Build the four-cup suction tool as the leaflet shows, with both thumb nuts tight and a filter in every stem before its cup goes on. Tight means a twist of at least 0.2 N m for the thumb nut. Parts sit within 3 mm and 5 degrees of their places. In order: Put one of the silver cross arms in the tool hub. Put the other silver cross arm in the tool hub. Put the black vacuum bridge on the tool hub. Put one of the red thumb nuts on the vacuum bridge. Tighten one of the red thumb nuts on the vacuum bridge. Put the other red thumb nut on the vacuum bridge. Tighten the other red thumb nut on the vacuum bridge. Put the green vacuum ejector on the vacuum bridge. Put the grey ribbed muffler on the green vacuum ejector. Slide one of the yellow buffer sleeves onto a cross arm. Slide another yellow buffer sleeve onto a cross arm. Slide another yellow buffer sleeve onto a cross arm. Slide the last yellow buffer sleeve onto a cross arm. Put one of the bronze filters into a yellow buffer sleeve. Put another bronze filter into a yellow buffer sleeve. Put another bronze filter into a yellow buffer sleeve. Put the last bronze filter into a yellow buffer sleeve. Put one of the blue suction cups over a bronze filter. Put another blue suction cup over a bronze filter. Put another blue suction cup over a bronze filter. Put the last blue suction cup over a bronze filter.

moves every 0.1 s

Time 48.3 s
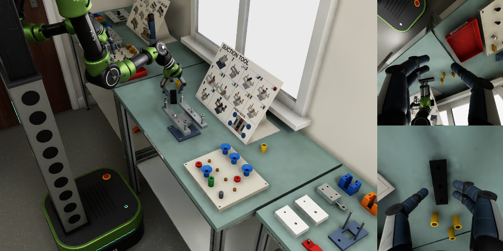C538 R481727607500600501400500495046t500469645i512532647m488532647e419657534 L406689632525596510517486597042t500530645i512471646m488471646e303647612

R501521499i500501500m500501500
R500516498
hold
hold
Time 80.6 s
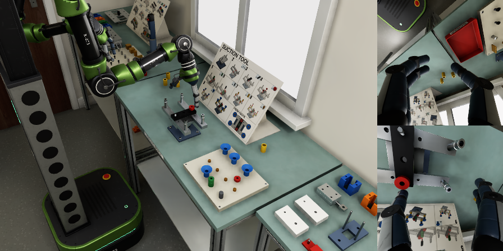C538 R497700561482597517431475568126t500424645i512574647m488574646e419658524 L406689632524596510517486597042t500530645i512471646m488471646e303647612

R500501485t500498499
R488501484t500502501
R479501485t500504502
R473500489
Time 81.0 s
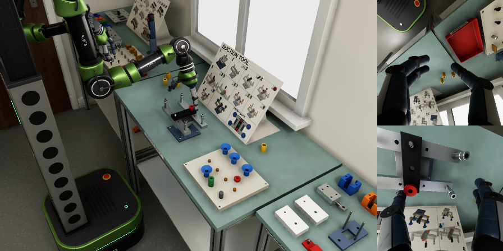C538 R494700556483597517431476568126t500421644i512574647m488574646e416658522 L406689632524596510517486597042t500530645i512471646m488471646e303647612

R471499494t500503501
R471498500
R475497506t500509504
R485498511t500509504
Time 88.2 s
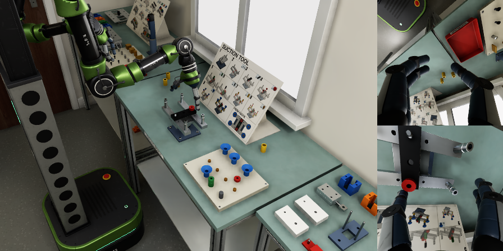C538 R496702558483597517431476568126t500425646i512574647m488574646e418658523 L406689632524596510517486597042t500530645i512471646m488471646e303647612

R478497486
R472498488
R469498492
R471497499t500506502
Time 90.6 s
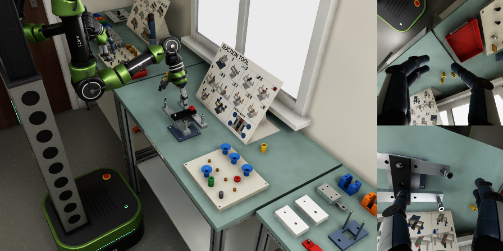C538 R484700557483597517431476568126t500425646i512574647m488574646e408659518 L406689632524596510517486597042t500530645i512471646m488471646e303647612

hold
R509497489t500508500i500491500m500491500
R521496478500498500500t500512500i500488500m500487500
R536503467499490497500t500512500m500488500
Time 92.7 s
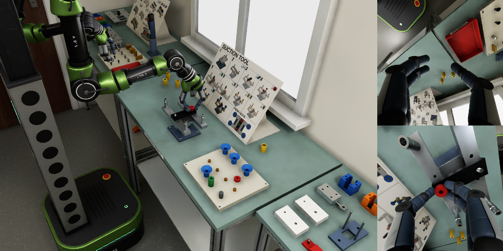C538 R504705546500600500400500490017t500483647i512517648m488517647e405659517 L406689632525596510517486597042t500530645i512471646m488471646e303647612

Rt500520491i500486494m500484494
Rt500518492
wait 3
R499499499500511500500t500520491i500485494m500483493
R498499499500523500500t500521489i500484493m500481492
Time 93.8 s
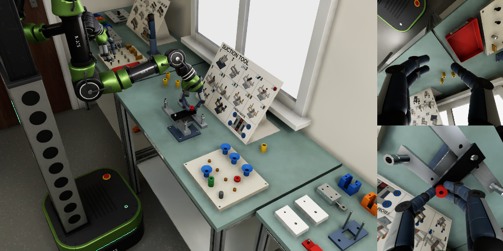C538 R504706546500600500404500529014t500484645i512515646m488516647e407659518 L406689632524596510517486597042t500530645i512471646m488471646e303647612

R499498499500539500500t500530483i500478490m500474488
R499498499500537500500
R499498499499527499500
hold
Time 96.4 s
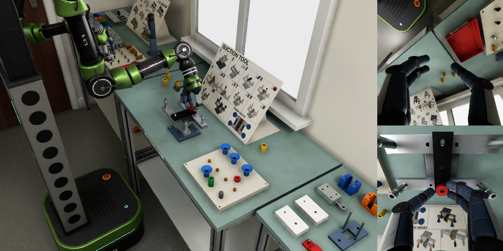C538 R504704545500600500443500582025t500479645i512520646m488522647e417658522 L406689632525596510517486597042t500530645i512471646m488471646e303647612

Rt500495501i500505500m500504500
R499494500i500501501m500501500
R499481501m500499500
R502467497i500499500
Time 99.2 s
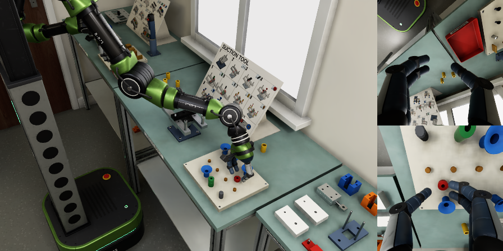C538 R545720462500600500445500583033t500474646i512524646m488524647e455646504 L406689632524596510517486597042t500530645i512471646m488471646e303647612

hold
hold
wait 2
R498498501
hold
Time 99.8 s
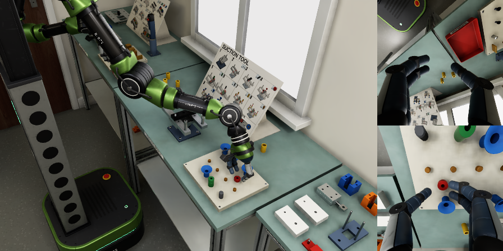C538 R545720463500600500445500583033t500474646i512524646m488524647e455646504 L406689632524596510517486597042t500530645i512471646m488471646e303647612

hold
hold
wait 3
R499505500499500500500
R500512501
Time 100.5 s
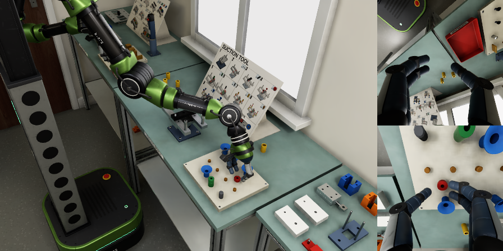C538 R545721463500600500445500583033t500474646i512524646m488524647e455646504 L406689632524596510517486597042t500530645i512471646m488471646e303647612

R500518502
R499519502
R499514502
R498508501500501500500
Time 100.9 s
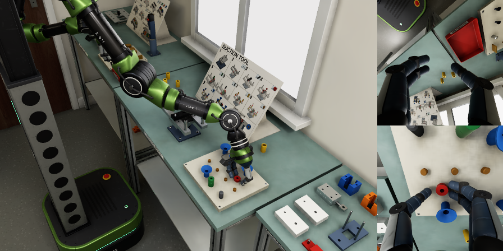C538 R545726463500600500445500583033t500474646i512524646m488524647e456645504 L406689632524596510517486597042t500530645i512471646m488471646e303647612

hold
hold
hold
R499498500t500504500i500496500m500496500
Rt500505500m500495500
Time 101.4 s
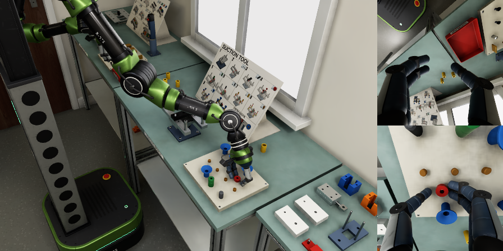C538 R545727463500600499445500584030t500476646i512523646m488523647e457644504 L406689632524596510517486597042t500530645i512471646m488471646e303647612

Rt500505500i500496500m500495500
Rt500505500i500496500m500495500
Rt500505500i500496500m500495500
Rt500505500i500496500m500495500
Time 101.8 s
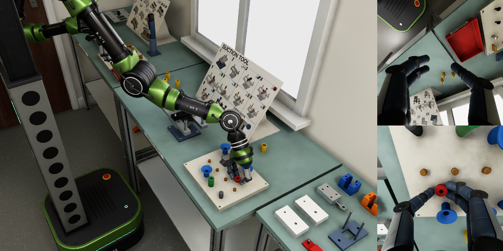C538 R545727463500600499445500584019t500482646i512518646m488517647e457644504 L406689632524596510517486597042t500530645i512471646m488471646e303647612

Rt500505500i500496500m500495500
Rt500501500i500499500m500499500
Rt500507497i500495498m500494498
Rt500514493i500490496m500489495
Rt500517492i500487495m500486494
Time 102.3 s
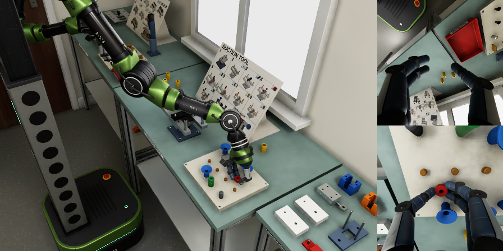C538 R545727463500600499445500584016t500484645i512517646m488516647e457644504 L406689632524596510517486597042t500530645i512471646m488471646e303647612

hold
Ri500486495m500486495
hold
hold
R497485502
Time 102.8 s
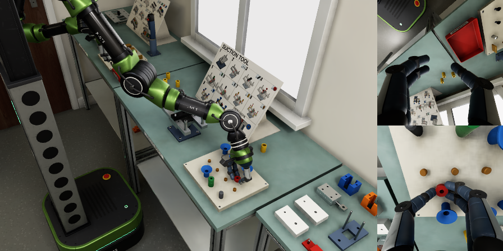C538 R545727463500600499445500584015t500485644i512517646m488516647e457644504 L406689632524596510517486597042t500530645i512471646m488471646e303647612

R494472506500499500500
R484462516500497500500
R474461527500494500500
R464464539500492501500
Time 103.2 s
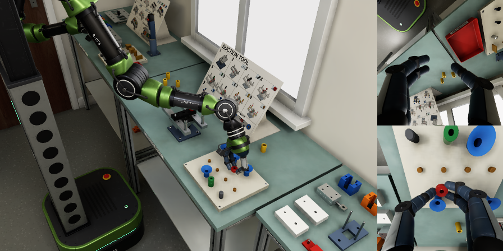C538 R540716468500600499442501582015t500485644i512517646m488516647e450649507 L406689632524596510517486597042t500530645i512471646m488471646e303647612

R459468547500490501500
R457471551500489501500
R456472554501488501500
R455473555501487501500
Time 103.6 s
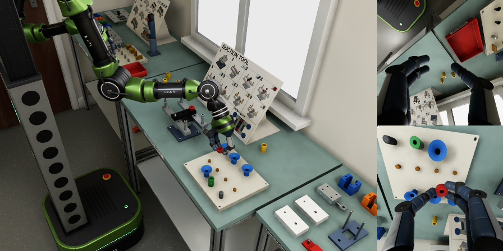C538 R528706485500600499433501574015t500485644i512517646m488516647e434655514 L406689632524596510517486597042t500530645i512471646m488471646e303647612

R454474557501487501500
R454474556501486501500
R454474555501486501500
R456474553501486501500
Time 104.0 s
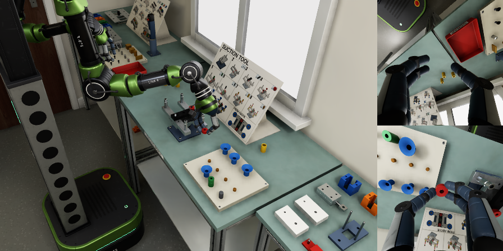C538 R514698503499600499423500564014t500485644i512517646m488516647e418658518 L406689632524596510517486597042t500530645i512471646m488471646e304647612

R456475551501486502500
R456475551501486502500
R455475551501487502500
R455478551501487501500
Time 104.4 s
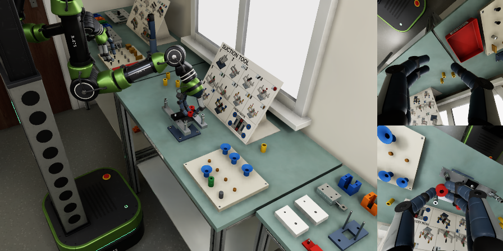C538 R501690519498600499414499552014t500485644i512517646m488516647e406659519 L406689632524596510517486597042t500530645i512471646m488471646e303647612

R456485550501488501500
R462505545501489501500
R469526538501490501500t500514495m500485494
R480539525501492501500
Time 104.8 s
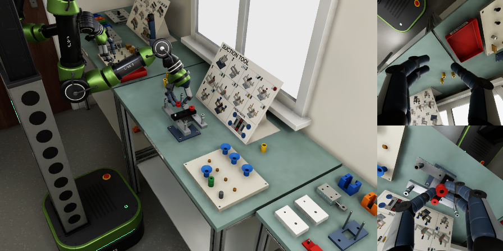C538 R490692534498600499409499541015t500485645i512517646m488516647e397658515 L405689632525596510517486597042t500530645i512471646m488471646e303647612

R489539513501494501500
R495527504
R498515501
hold
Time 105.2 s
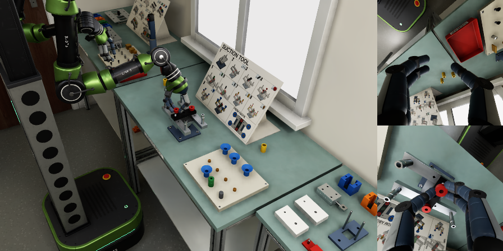C538 R488701536497600500407497537015t500484645i512516646m488515646e393657513 L406689632525596510517486597042t500530645i512471646m488471646e303647612

hold
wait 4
R501500499
hold
hold
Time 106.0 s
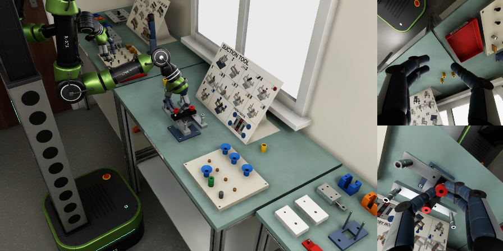C538 R488701536497600500407497537015t500484645i512516646m488515646e393657513 L406689632525596510517486597042t500530645i512471646m488471646e303647612

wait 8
R498500500
R495501502
R493502503501500499500
R494504503
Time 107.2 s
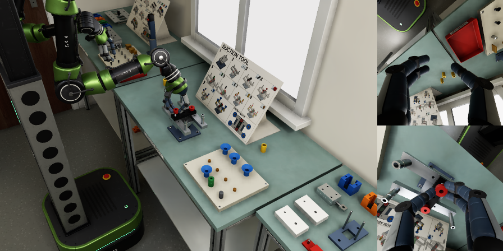C538 R487701536497600500407498537015t500484645i512516646m488515646e392657512 L406689632525596510517486597042t500530645i512471646m488471646e303647612

R496506502
R498507501
R499508500
R499507500
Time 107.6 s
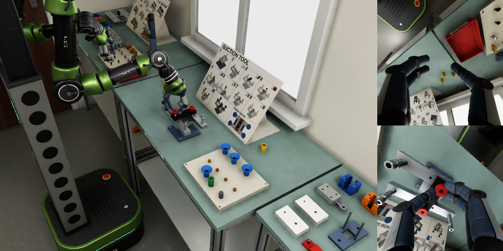C538 R486703537498600501407498537015t500484645i512516646m488515646e391657512 L406689632525596510517486597042t500530645i512471646m488471646e303647612

R499506499
R500500500
R499499500
Rm500489496
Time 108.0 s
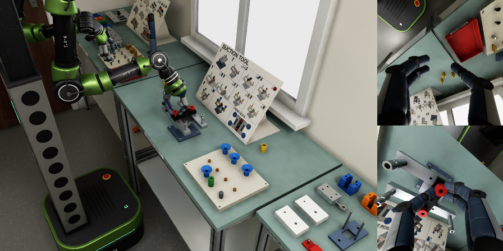C538 R486704536498600501407498537014t500483645i512516646m488514646e391657512 L406689632525596510517486597042t500530645i512471646m488471646e303647612

hold
hold
hold
R499500500500507500500
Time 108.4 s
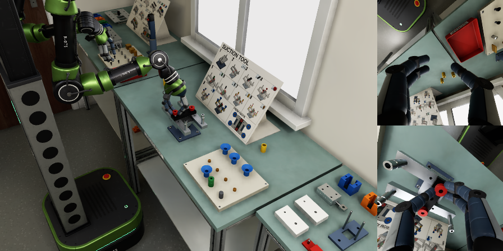C538 R486704537498600501407498537014t500483645i512516646m488514646e391657512 L406689632525596510517486597042t500530645i512471646m488471646e303647612

R500502500500515500500
R500502500500522500500
R500501499500525500500
R499500500500526500500
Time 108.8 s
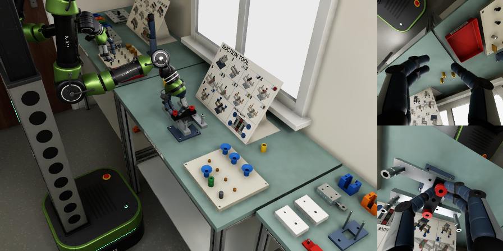C538 R486704536498600501416498554014t500483645i512516646m488513646e393657512 L406689632525596510517486597042t500530645i512471646m488471646e303647612

R499500500500525500500
R499499500500525500500
R499499500500525501500
R499499500499526501500
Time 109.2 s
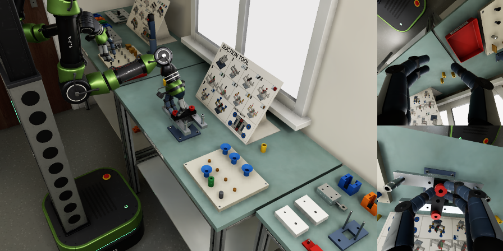C538 R486704536499600502434498575014t500483645i512516646m488513646e397658513 L406689632525596510517486597042t500530645i512471646m488471646e303647612

R499499500499526501500
R499499500500526500500
R499499500500524500500
R499497501500517500500
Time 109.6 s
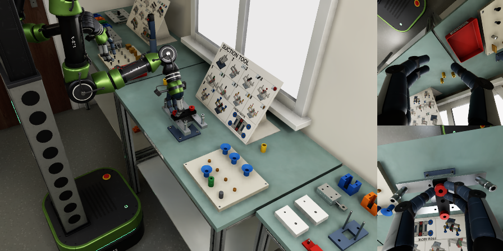C538 R486704536499600502457498590014t500483645i512516646m488513646e402658515 L406689632524596510517486597042t500530645i512471646m488471646e303647612

R499495501
hold
Rt500517493m500490496
hold
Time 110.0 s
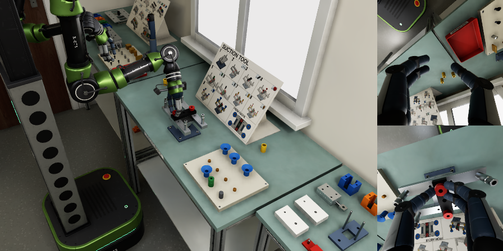C538 R486704536499600501465498594014t500483646i512516646m488513646e403658516 L406689632524596510517486597042t500530645i512471646m488471646e303647612

hold
R502493506503497501500t500509497i500494498m500495498
R505490511506494503500t500499500i500499500m500499500
R508487519509491504500t500499500i500502500m500502500
R509486524510490505500t500499499i500503500m500505501
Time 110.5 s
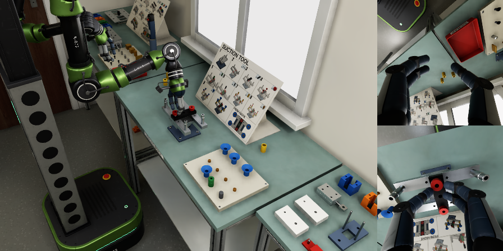C538 R488701539496600507460492591019t500479646i512516646m488513646e405658517 L406689632525596510517486597042t500530645i512471646m488471646e303647612

R503489525510490506500t500500499i500505500m500506501
R497492523510490505500t500494499i500509500m500510500
R491494519510491505500t500486500i500516500m500517500
R488496516509492504500t500479500i500523500m500524500
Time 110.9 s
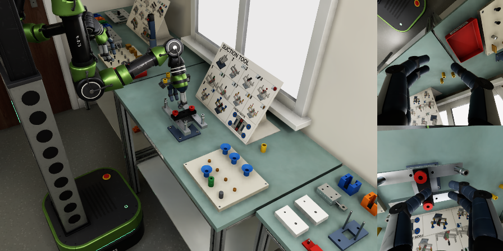C538 R487699547489598517451480585039t500471646i512528646m488526646e408659518 L406689632524596510517486597042t500530645i512471646m488471646e303647612

R486500515506494503500t500475500i500527500m500528500
R486503513t500473500i500528500m500529500
R487504506t500473500i500525500m500526500
R487501498t500474500i500524500m500526500
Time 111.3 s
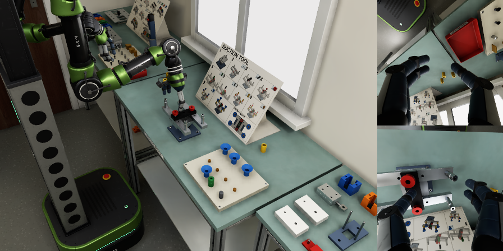C538 R483700551487597520448476582104t500439646i512560647m488559647e406659517 L406689632525596510517486597042t500530645i512471646m488471646e303647612

R482500493
R476500492i500510499m500510499
R471500495t500497499
R468499499
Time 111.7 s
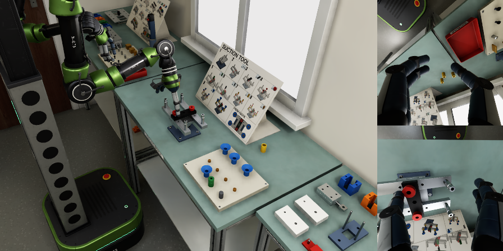C538 R477699549487597520448476582126t500417642i512573646m488573647e400658514 L406689632524597510517486597042t500530645i512471646m488471646e303647612

R470497505t500507503i500501500
R476495510t500511505
R489497514t500512505
R502500515t500507503
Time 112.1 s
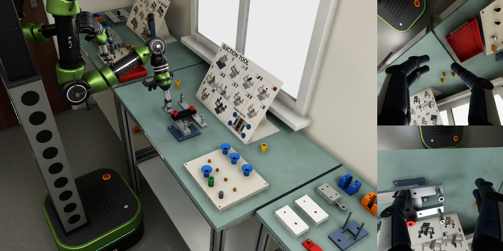C538 R470698552487597520448476582126t500427646i512574646m488574646e396657511 L405689632525596510517486597042t500530645i512471646m488471646e303647612

R515502512t500501500
R524502508t500498499
R528501503t500497499
R529500498
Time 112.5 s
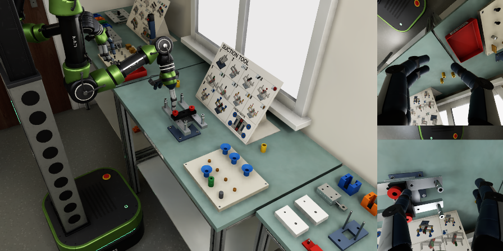C538 R477699555486597520449475582124t500433648i512574646m488574646e402658514 L405689632525596510517486597042t500530645i512471646m488471646e303647612

R526499492t500491497
R520499487t500488496
R509500485t500490496
R497501486t500498499
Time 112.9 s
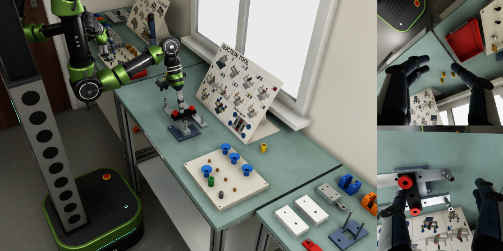C538 R483699551486597521448475582126t500422644i512574646m488574646e406659517 L406689632524596510517486597042t500530645i512471646m488471646e303647612

R485502487t500502500
R476502489t500503501
R471502494
R470501499
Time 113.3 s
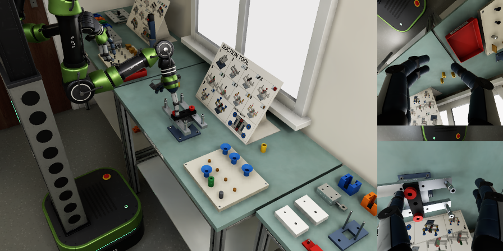C538 R476700548487597520448476582126t500419642i512574646m488574646e400658514 L406689632524596510517486597042t500530645i512471646m488471646e304647612

R473499505t500507503
R479497510t500509504
R490497514t500509504
R501499515t500504502
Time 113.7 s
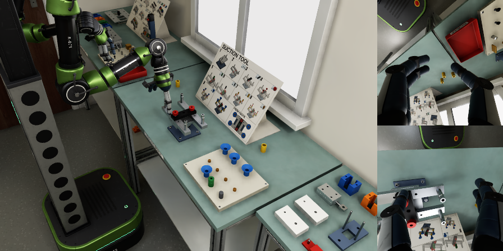C538 R470699551487597520448476582126t500427646i512574646m488574646e396657511 L405689632525596510517486597042t500530645i512471646m488471646e303647612

R514501513t500499500
R522503509
R528502504
R532501499t500494497
